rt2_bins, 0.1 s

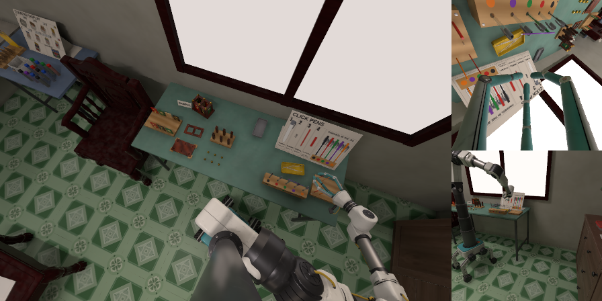R 533 -205 978, 38 77 -51, 0 56 83, 20, tips 0 -17 200, 14 8 200, -14 8 200. Base. Head 39 69. Camera 17 23 2040, 28 23 -93, 63 -78 -1

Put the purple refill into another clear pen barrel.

0 123 132 128 133 134 117 225 128 128 128 128 128 128 128 128 128 128 128 128 128 128
